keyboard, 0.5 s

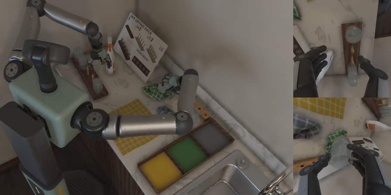R 216 1204 1115, -34 78 53, -66 -60 46, 52, tips 0 -38 145, 23 21 146, 0 32 146, -23 24 147. L -190 1212 1255, 4 99 12, -93 8 -34, 81, tips 0 50 145, 23 -48 147, 0 -49 147, -23 -48 146. Base. Camera 2320, 6 76 64, 100 -8 0

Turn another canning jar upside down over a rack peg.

R> a43 r14 s8 i13 q3 j14 x15 L> d83 r16 s47 k5 e4 l13
